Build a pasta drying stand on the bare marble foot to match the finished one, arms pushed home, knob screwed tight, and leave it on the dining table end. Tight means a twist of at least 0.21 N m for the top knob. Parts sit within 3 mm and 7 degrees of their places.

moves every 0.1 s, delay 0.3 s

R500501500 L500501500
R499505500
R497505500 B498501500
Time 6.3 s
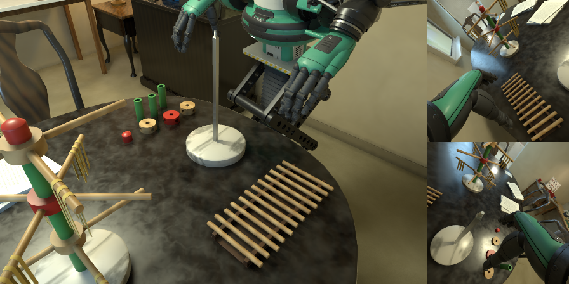C537 R491573460500600501419501441096t515488623i521606624m504606625r487607622l472604602e461528545 L545577388499600500581501559096t515512623i521394624m504394625r487393622l472396602e640540442

R495505501 B496502501
R494505501 B495503502
R493504501 B494504502
R489505500500501500500 B492505502
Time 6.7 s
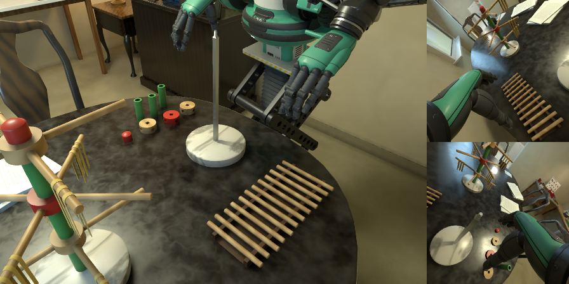C537 R491573460501600501419501441096t515488623i521606624m504606625r487607622l472604602e461528545 L546577388500600500581501559096t515512623i521394624m504394625r487393622l472396602e641540442

R487505500 B490506503
R486504501 B489507503
R485504501 B488507503
R484505501500501500500 B487507504
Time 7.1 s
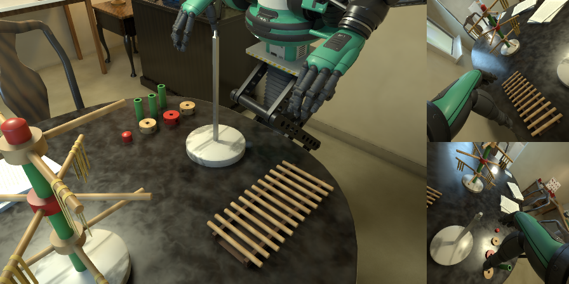C537 R491573460501600501419501441096t515488623i521606624m504606625r487607622l472604602e463529546 L550577388499600500580501560096t515512623i521394624m504394625r487393622l472396602e644540442

R482505501 B486508504
R481504501500501501500 B486509504
R481504501500501501500 B486509504
R482505501500501500500 B486508504
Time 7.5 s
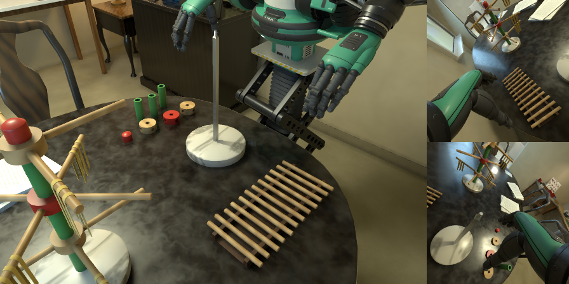C537 R491573460501600501419501441096t515488623i521606624m504606625r487607622l472604602e467530549 L558577389499600500580501560096t515512623i521394624m504394625r487393622l472396602e651540444

R482506501 B486508504
R482505501500501500500 B486508504
R483504501 B487508504
R485504500 B488507504
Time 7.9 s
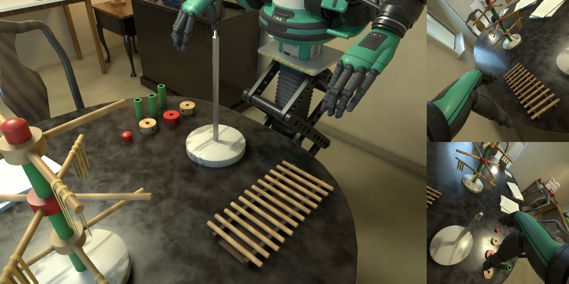C537 R491573460501600501419501441096t515488623i521606624m504606625r487607622l472604602e472531551 L567577389499600500579501561096t515512623i521394624m504394625r487393622l472396602e659540446

R485505500 B489506503
R486505501500501500500 B490506503
R488505501 B492505503
R492505500 B494504502
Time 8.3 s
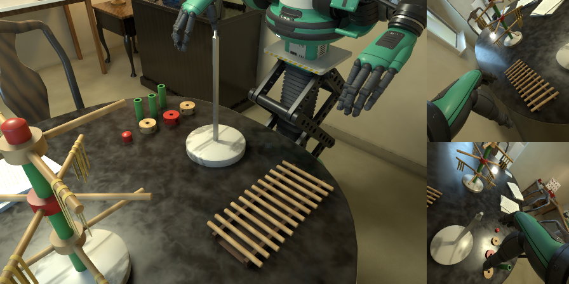C537 R491573459500600501419501441096t515488623i521606624m504606625r487607622l472604602e477532553 L575577390499600500578501562096t515512623i521394624m504394625r487393622l472396602e666540447

R494505500 L500505500 B495503501
R495505501 B496502501
R497505501
hold
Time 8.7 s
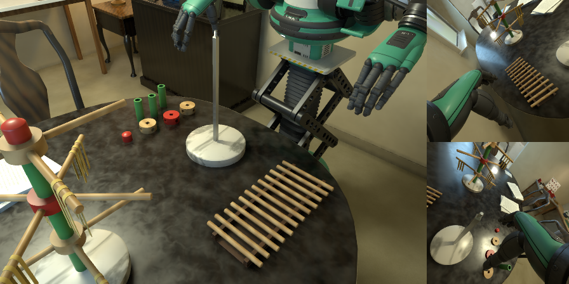C537 R491573459501600501419501441096t515488623i521606624m504606625r487607622l472604602e480533554 L580577391499600499578501563096t515512623i521394624m504394625r487393622l472396602e671540449

R499505500
hold
hold
hold
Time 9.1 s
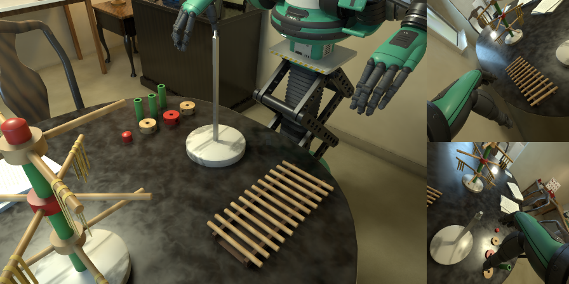C537 R491573460501600501419501441096t515488623i521606624m504606625r487607622l472604602e481533555 L581577391499600499578501563096t515512623i521394624m504394625r487393622l472396602e673540449

hold
hold
R500501500 L500501500
hold
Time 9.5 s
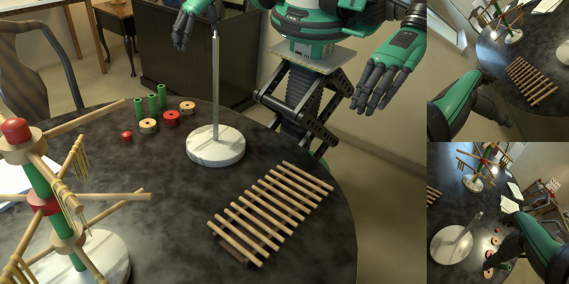C537 R491573460501600501419501441096t515488623i521606624m504606625r487607622l472604602e481533555 L581577391499600500578501563096t515512623i521394624m504394625r487393622l472396602e673540449

Ri501500500r500487501l500497502
Ri502500500m501500500r500460494l502476507
Ri502500500m502500500r502440468l506444494
Rm502500500r503451451l507440465
Rr503477455l504464454
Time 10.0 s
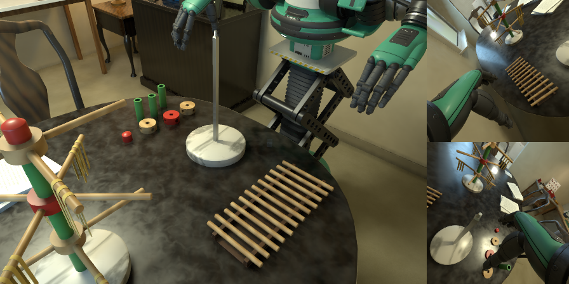C537 R491572460501600501419501441096t515488623i521606624m504606625r487603622l472604603e481533555 L580576391499600500578501563096t515512623i521394624m504394625r487393622l472396602e672540449

Rl501493468
Rr500500492l500501487
Rr500501497l501501495
R494505506
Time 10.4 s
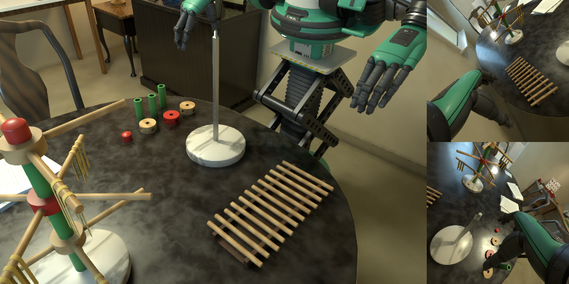C537 R491572460501600501419501441096t515488623i523606624m506606625r490540575l479537574e481533555 L580576391499600500578501563096t515512623i521394624m504394625r487393622l472396602e672540449

R487505513r500500499
R478505522
R472505529
R473505528
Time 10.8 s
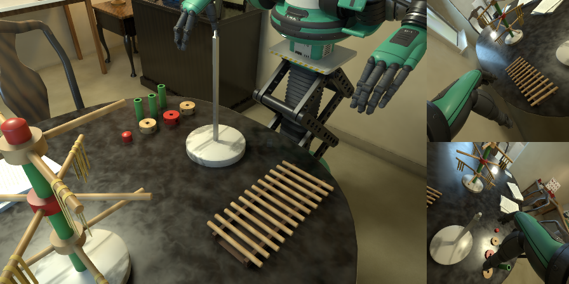C537 R490572460501600501419501441096t515488623i523606624m506606625r490540566l479539560e480533556 L581576391499600500578501563096t515512623i521394624m504394625r487393622l472396602e673540449

R480505521
R489504512
R496504505
hold
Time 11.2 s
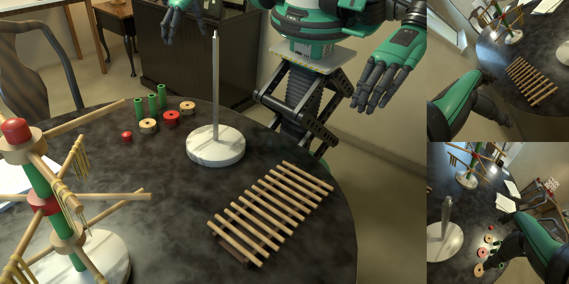C537 R480572471501600500419501441096t515488623i523606624m506606625r490540566l479539560e477535568 L580576391499600500578501563096t515512623i521394624m504394625r487393622l472396602e672540449

R500505500
hold
hold
R500505500
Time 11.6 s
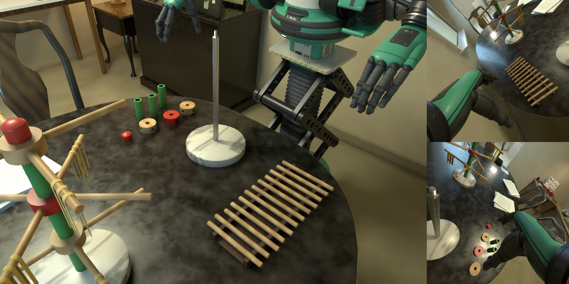C537 R477572474501600501419501441096t515488623i523606624m506606625r490540566l479539560e476536572 L581576391499600500578501563096t515512623i521394624m504394625r487393622l472396602e673540449

R500507500
R500509500
hold
hold
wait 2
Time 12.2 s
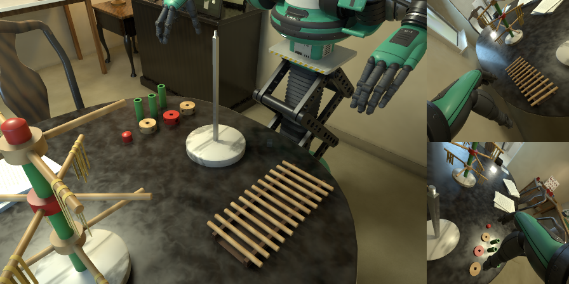C537 R477573474501600501419501441096t515488623i523606624m506606625r490540566l479539560e476537572 L580576391499600500578501563096t515512623i521394624m504394625r487393622l472396602e672540449

R501506500500500499500
R504508500499501496500
R508511500498501492500e499502504
R511513500497502488500e499502506
R515514499496503484500e499503505
R519515499495504481500e498506507
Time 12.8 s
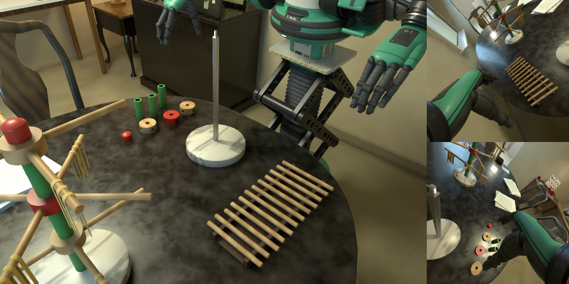C537 R478574474503600500419503441096t515488623i523606624m506606625r490540566l479539560e476537572 L580576391499600500578501563096t515512623i521394624m504394625r487393622l472396602e672540449

R522513498494506477500e498507508
R525511498494508473500e497510509
R527509498494509469500e497511509
R528504498493511466500e497512514
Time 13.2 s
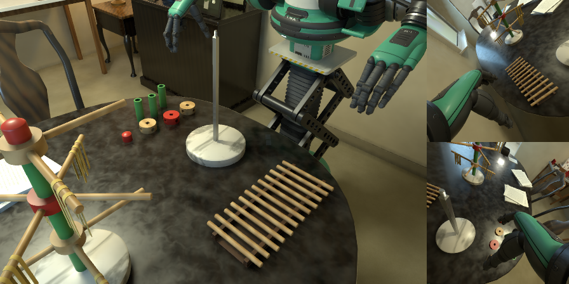C537 R485578473524597494419517444096t515488623i523606624m506606625r490540566l479539560e475539574 L580576391499600500578501563096t515512623i521394624m504394625r487393622l472396602e672540449

R528499497493513463500e498511513
R526493496494516459500e498514514
R521485495495518456500e499512515
R515481495496520453500e499515517
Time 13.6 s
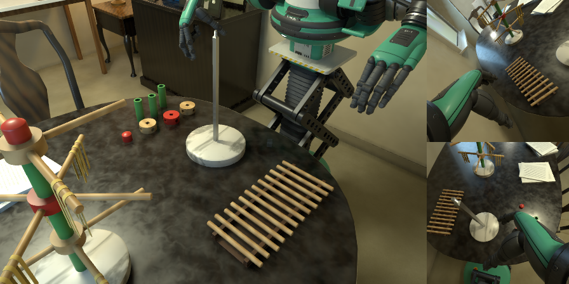C537 R498579472561577480426547452096t515488623i523606624m506606625r490540566l479539560e474543578 L580576391499600500578501563096t515512623i521394624m504394625r487393622l472396602e672540449

R506475494497522451500e500514518
R495473493499524448500e501514520
R483471494501525446500e502513521
R471474496502526444500e503514521
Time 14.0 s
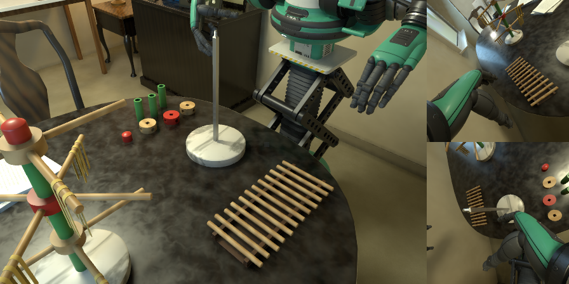C537 R508569469586527456456582464096t515488623i523606624m506606625r490540566l479539560e474548585 L581576391499600500578501563096t515512623i521394624m504394625r487393622l472396602e673540449

R459478498503527442500e504515522
R448485501505527440500e505514522
R440496505506527439500e505513520
R435507509506527439500e506511521
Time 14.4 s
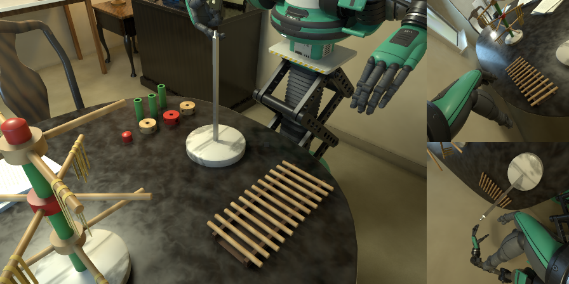C537 R501554465561468427515594471096t515488623i523606624m506606625r490540566l479539560e474553593 L581576391499600500578501563096t515512623i521394624m504394625r487393622l472396602e673540449

R433520515507526439500
R434530521507525439500
R439540527507525440500
R446549531507525441500
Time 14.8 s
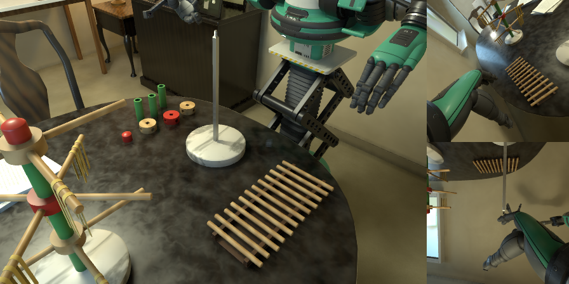C537 R474548465489453412572557460096t515488623i523606624m506606625r490540566l479539560e476558601 L580576391499600500578501563096t515512623i521394624m504394625r487393622l472396602e672540449

R456555534506524442500
R466560536505523443500
R477560538505522445500e510501517
R486557539505522447500e511502518
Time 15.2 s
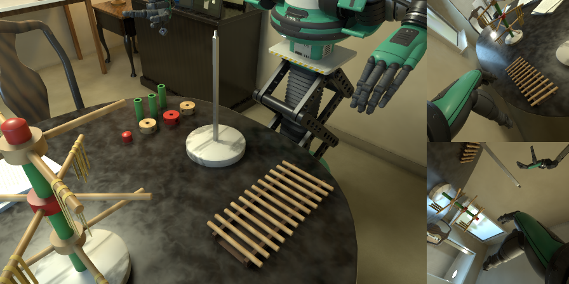C537 R446564476435500424575493435096t515488623i523606624m506606625r490540566l479539560e480561610 L580576391499600499578501563096t515512623i521394624m504394625r487393622l472396602e672540449

R494554539504521448500
R499548538501522449500
R502540535499523450500
R505533531498523453500
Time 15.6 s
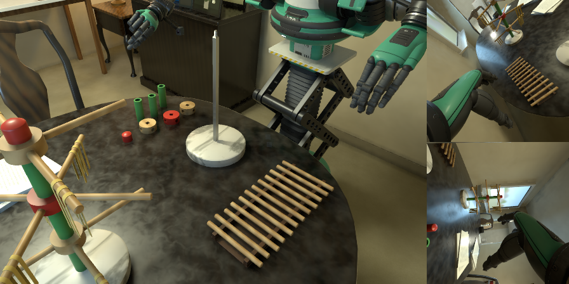C537 R435589492439561449527455415096t515488623i523606624m506606625r490540566l479539560e484562617 L580576391499600500578501563096t515512623i521394624m504394625r487393622l472396602e672540449

R507528528498521458500
R509524525499519463500
R509519521499518467500
R509515517499515471500
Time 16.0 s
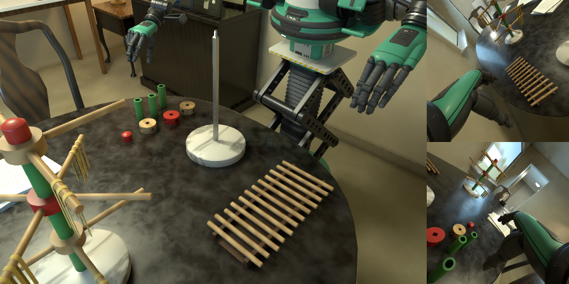C537 R437606508483591461464458417096t515488623i523606624m506606625r490540566l479539560e488562623 L580576391499600500578501563096t515512623i521394624m504394625r487393622l472396602e672540449

R508512514499512476500
R507510510499510481500
R505508508500508487500
R503507505500505492500
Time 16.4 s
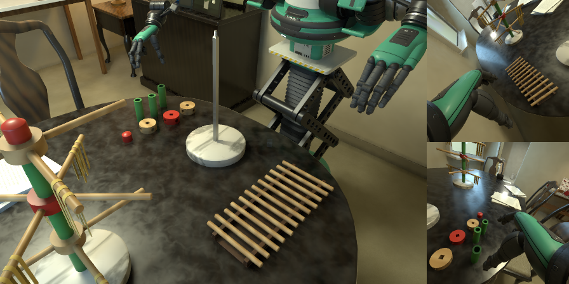C537 R442613517519589459429483431096t515488623i523606624m506606625r490540566l479539560e491561627 L580576391499600500578501563096t515512623i521394624m504394625r487393622l472396602e672540449

R502505502500502496500
hold
hold
R500505500500500500500
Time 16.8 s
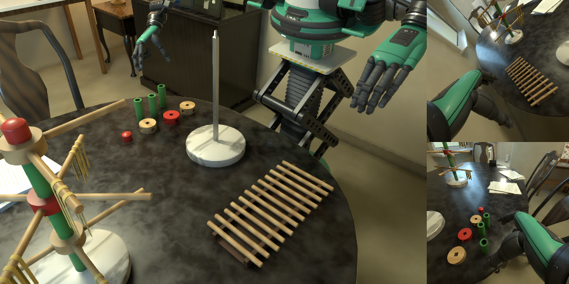C537 R445614520532583455420499441096t515488623i523606624m506606625r490540566l479539560e493560628 L580576391499600500578501563096t515512623i521394624m504394625r487393622l472396602e672540449

hold
R500509499500499500500t500505501i500492501m500495500
R501516497500496500500t500510501i500486501m500489500
R502526494500493500500t500511501i500486500m500488500
R502535492500490500500t500513500i501489500m500488500
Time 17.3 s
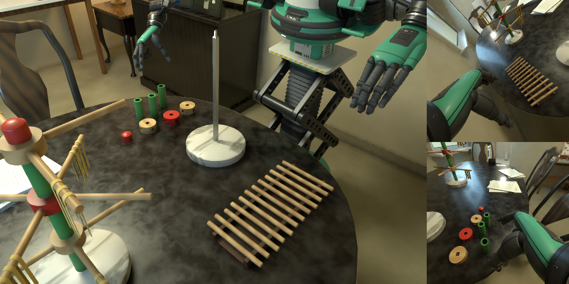C537 R445615520533583455419500441096t515488623i523605624m506606625r490540566l479539560e493560628 L580576391499600500578501563096t515512623i521394624m504394625r487393622l472396602e672540449

R502537491500490500500t500512500i501488500m500488500
R502531493499492500500t500512500i500488500m500488500
R502521496499495500500t500512500i500495500m500488500
R501512499500498500500t500504500i500496500m500495500
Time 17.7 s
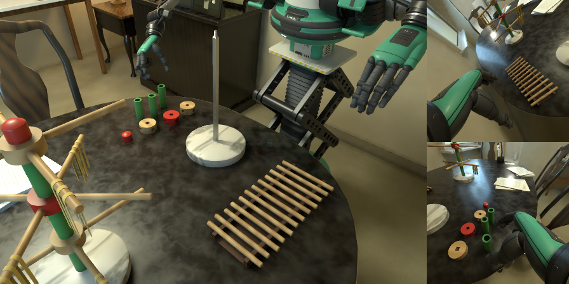C537 R446625518538583459427500432071t515503624i524587625m506591625r490540566l479539560e490563624 L581576391499600500578501563096t515512623i521394624m504394625r487393622l472396602e672540449

Rt500503500m500496500
Rt500501500
Rt501515498i499493499m500492498r500500498l500500498
R500506498t500501500i500499500m500499500r499500500l500500499
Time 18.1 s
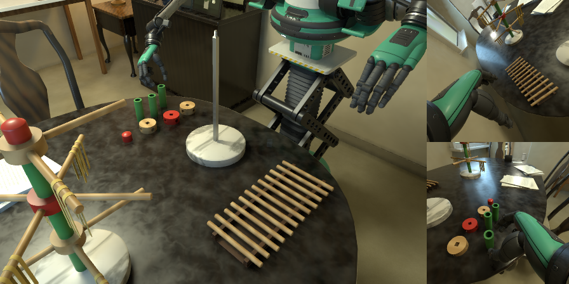C537 R447631516541583461431500428049t515514624i524578625m506579625r490540566l479539560e487566621 L580576391499600500578501563096t515512623i521394624m504394625r487393622l472396602e672540449

R501510493499500500500t500499500i500502500
R503514490r500500501l500500501
R505516490
R505516492
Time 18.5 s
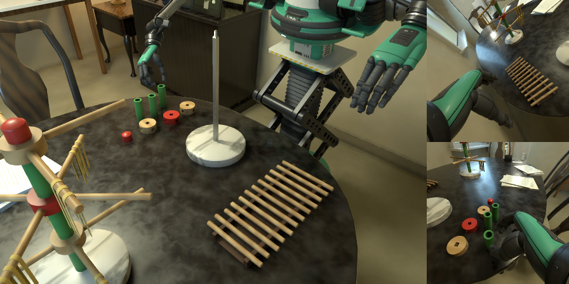C537 R447631515541583461431500428039t516520624i524574625m506575625r490540565l479539559e487566620 L580576391499600500578501563096t515512623i521394624m504394625r487393622l472396602e672540449

R506516494
R505513496
R503509498
hold
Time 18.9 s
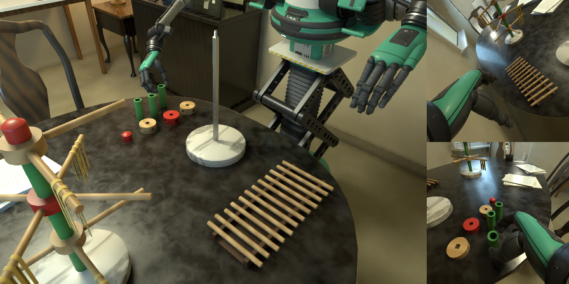C537 R449636511541582461431500428045t515517624i524577625m506576625r490540566l479539560e485569618 L580576391499600500578501563096t515512623i521394624m504394625r487393622l472396602e672540449

hold
Rt500505500i500495500m500495500
hold
Rt500505500i500495500m500495500
Rt500504500i500496500m500495500
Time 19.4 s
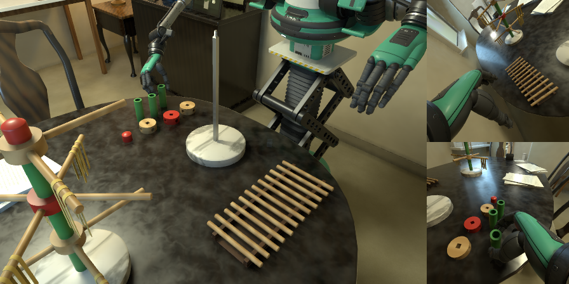C537 R450637511541582461431500428045t515517624i524577625m506576625r490540566l479539560e485569617 L580576391499600500578501563096t515512623i521394624m504394625r487393622l472396602e672540449

Ri500496500m500495500
Rt499503500i500496500m500495500
Rt499503500i500496500m500495500
Rt500504500i500496500m500495500
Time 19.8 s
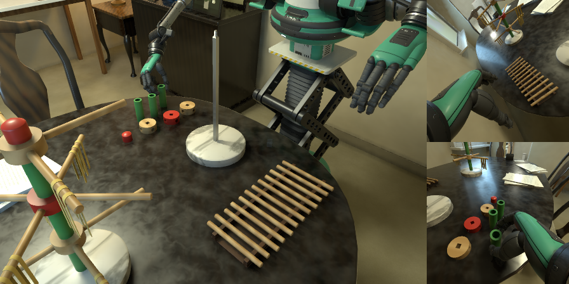C537 R450637511541582461431500428033t516523624i524571625m506570625r490540566l479539560e485569617 L580576391499600500578501563096t515512623i521394624m504394625r487393622l472396602e672540449

Rt500501500i500496500m500499500
Rt500499500i500496500
Ri500495500
Ri500497500
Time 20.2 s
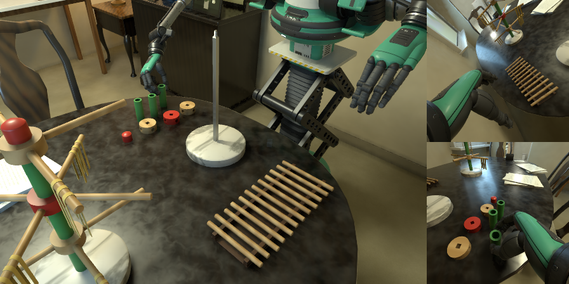C537 R450637511541582460431500428025t515526624i524566625m506565626r490540566l479539560e485569617 L580576391499600500578501563096t515512623i521394624m504394625r487393622l472396602e672540449

Rt501508499m500496499r500500499l500500499
Rt501513497i499498499m500494498r500500497l501500497
Rt501510498i499499499m500496499
Rt501510498i499496498m500495498r500500497l501501497
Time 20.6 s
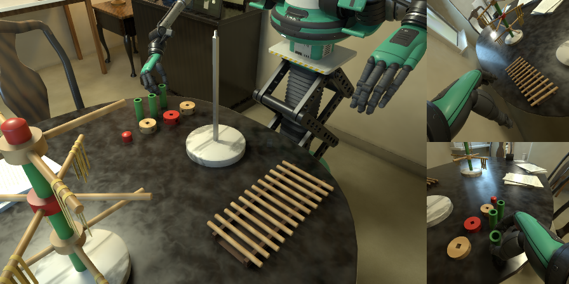C537 R450637511541582460431500428025t515524625i524562626m506565626r490540566l479539560e485569617 L580576391499600500578501563096t515512623i521394624m504394625r487393622l472396602e672540449

Rt501510497i499495498r500500497l501500497
R500501500t501511497i499494498m500494497r500500497l500500498
R500492500r500500497l500500498
R503481496r500501497l500500498
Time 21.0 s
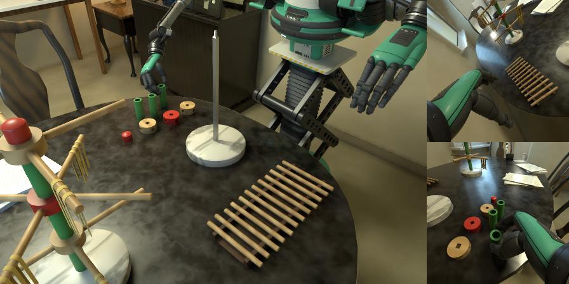C537 R450637511541582461431500428022t515527624i524563625m506564626r490540563l479539557e485569617 L580576391499600500578501563096t515512623i521394624m504394625r487393622l472396602e672540449

R509473488501499501500l500501498
R514466481
R516461477501500501500t500512497r499501498l500501498
R517458476t500514497m500493498
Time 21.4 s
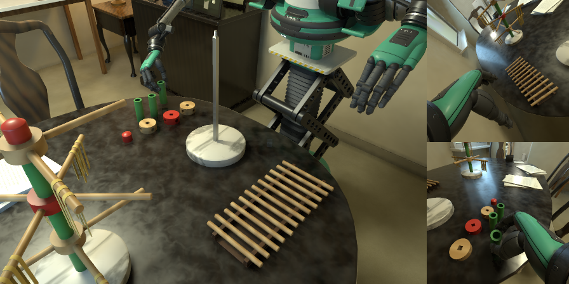C537 R450632510541582460431500428021t515527624i523563625m506564625r490540559l479540554e486568618 L580576391499600500578501563096t515512623i521394624m504394625r487393622l472396602e672540449

R518457475t501516496i499493498m500492497r500501499l500501499
R517456476501500501500r500502499
R517456478
R517456478
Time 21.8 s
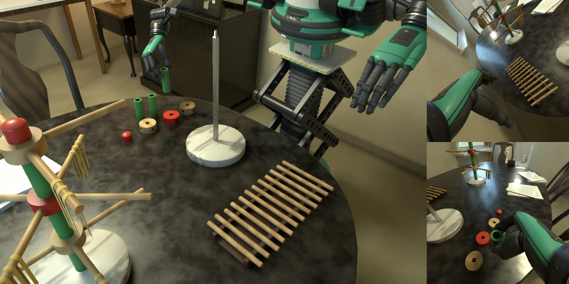C537 R457615501540583462431500427021t515527624i523563625m506564625r490541557l478541551e484565617 L580576391499600500578501563096t515512623i521394624m504394625r487393622l472396602e672540449

R517457478e490488481
R517456478501499501500
R518456478
R518457478
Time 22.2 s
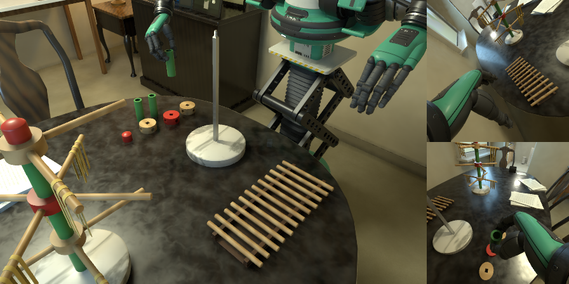C537 R464594492539584463431500427021t515527624i523563625m507564625r490543556l478542551e481562611 L580576391499600500578501563096t515512623i521394624m504394625r487393622l472396602e672540449

R519458477
R519458476500500501500t501513496i499494498m499492497
R521459474t501511497i499495498m499493497e494477465
R522461472501500501500i500495499m499494498
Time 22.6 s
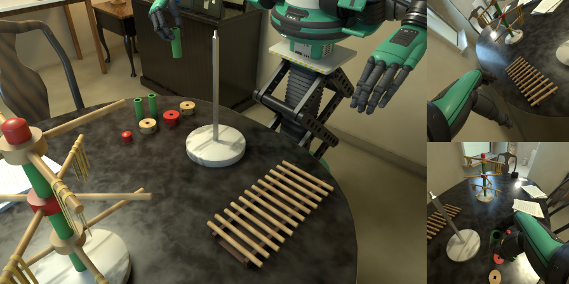C537 R472574483539585464432500427021t515527624i523563625m507564625r490543556l478542551e476557601 L580576391499600500578501563096t515512623i521394624m504394625r487393622l472396602e672540449

R524464470
R526467468501500501500
R528472465
R528478463500501501500e509477459
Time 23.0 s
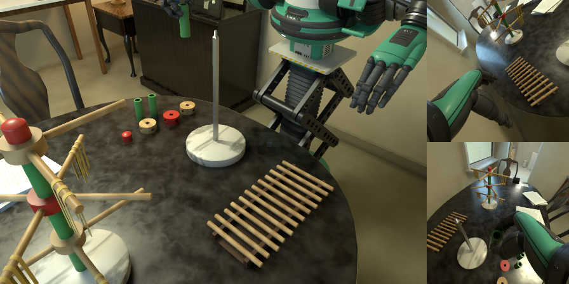C537 R480554472538586465432500426021t515527624i524563625m506564625r490543556l478542551e474548587 L580576391499600499578501563096t515512623i521394624m504394625r487393622l472396602e672540449

R527487464500501501500e511479463
R524495469500500501500t501512497i498494498m500493497
R519502475500500501500t501514497i498493498
R512507483500500501500t501512497i499494498
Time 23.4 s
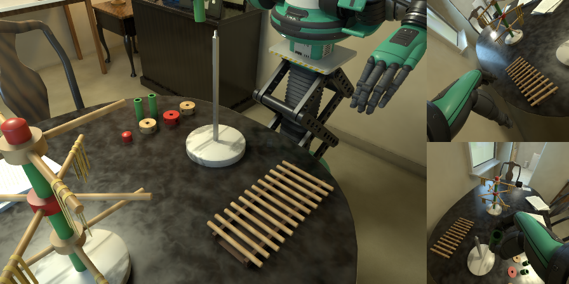C537 R492541457537587466432500427021t515527624i524563625m506563625r490543556l478542551e476538568 L580576391499600499578501563096t515512623i521394624m504394625r487393622l472396602e672540449

R507511490500500501500t501511497i499495498m500495498
R504513495
hold
hold
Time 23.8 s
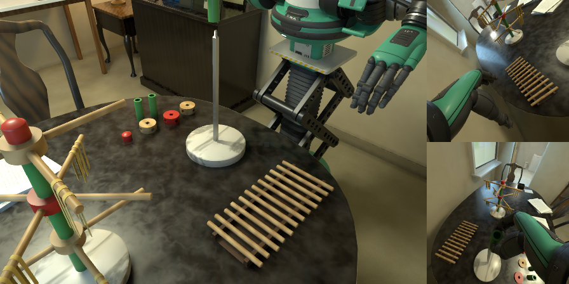C537 R500538447535588467432500427020t515527624i524563625m506563625r490543556l478542551e480534557 L581576391499600500578501563096t515512623i521394624m504394625r487393622l472396602e673540449

hold
R501508499503500502500
R502512498506501504500
R502515498505501504500
